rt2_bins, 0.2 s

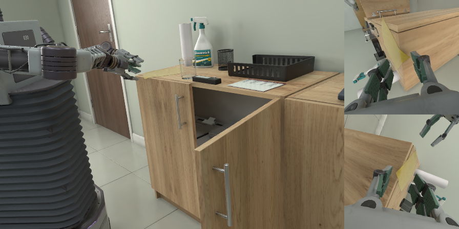R 474 303 846, 44 76 -47, 24 40 88, 56. L 438 551 835, 83 -34 -45, -41 17 -89, 56. Camera 850 -1162 1091, -13 94 -31, 99 11 -11

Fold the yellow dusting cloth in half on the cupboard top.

0 134 138 117 128 128 128 133 139 127 119 128 128 128 135
